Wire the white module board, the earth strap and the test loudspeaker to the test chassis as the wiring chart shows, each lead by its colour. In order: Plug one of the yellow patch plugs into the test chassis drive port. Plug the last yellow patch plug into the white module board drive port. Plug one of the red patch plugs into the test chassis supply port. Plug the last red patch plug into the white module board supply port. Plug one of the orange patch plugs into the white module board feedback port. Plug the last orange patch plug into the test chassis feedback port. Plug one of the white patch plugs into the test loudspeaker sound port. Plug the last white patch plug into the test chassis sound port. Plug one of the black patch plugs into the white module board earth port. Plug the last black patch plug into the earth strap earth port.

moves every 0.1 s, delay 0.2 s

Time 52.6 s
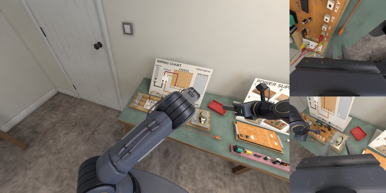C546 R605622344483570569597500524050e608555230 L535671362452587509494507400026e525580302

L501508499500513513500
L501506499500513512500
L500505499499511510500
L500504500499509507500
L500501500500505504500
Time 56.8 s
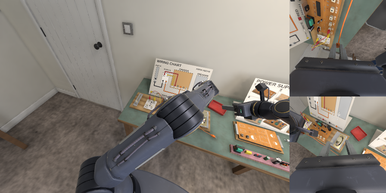C546 R605622344483570569597500524050e608555230 L546641359459589522485517403011e518564290

L512449495503492485500e482481492
R497499500 L509448497503492485500e483483492
R488502503 L507447499504492485500
R477504507 L504450500504492485500
R466506511 L500454503504492485500
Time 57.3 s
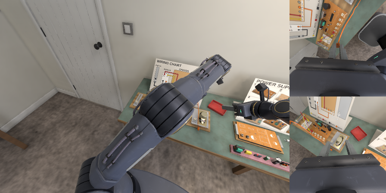C546 R605622344483570569597500524050e608555230 L553617357480595523504525403011e509555287

R460508512 L495459506503492485500
R457508514 L488465510503492484500
R459507514 L482472512504493485500
R459507515 L477479514504493485500
R460507515 L475485515504492485500
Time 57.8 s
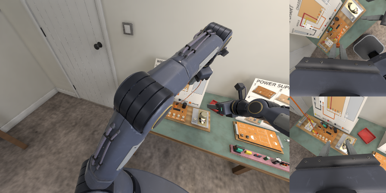C546 R588626350483570569597500524050e604552239 L552593359504596528526527407011e497547285

R458508516 L473490516503492485500
R458508515 L473495514503493485500e469491493
R457509514 L475498513503493487500e473493494
R457508513500500500500 L479499511503495490500
R459506512 L481499511502497495500
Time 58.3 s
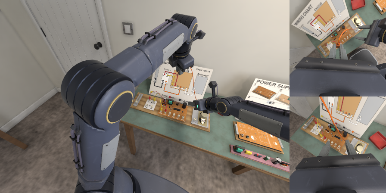C546 R564632360483570569597500524050e589548257 L538586368527589537548521415011e476539281

R462506511 L483500509
R471504509 L488500506
R481502506 L494500503
R490501503 L498499501
L499499499
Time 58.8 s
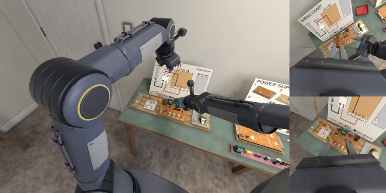C546 R546635366483571569597500524050e575546265 L530586373532586540552520417011e471538282

hold
hold
hold
hold
R500499499
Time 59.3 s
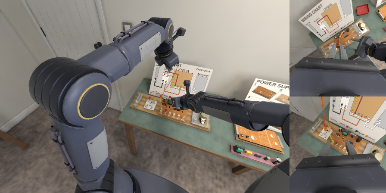C546 R544636367483571569597500524050e572546267 L529586374531586540552520417011e471538282

L501499498
hold
hold
hold
hold
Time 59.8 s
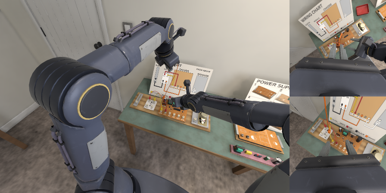C546 R544636367483571569597500524050e572546267 L530586373531586540552520417011e471538282

hold
hold
hold
hold
hold
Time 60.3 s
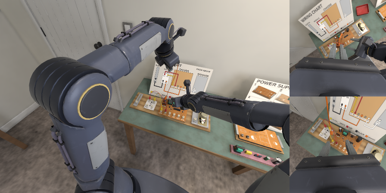C546 R544636367483571569597500524050e572546267 L530586373531586540552520417011e471538282

hold
hold
hold
hold
hold
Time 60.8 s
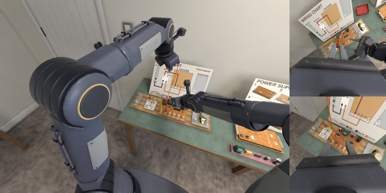C546 R544636367483571569597500524050e572546267 L530586373531586540552520417011e471538282

hold
hold
hold
hold
hold
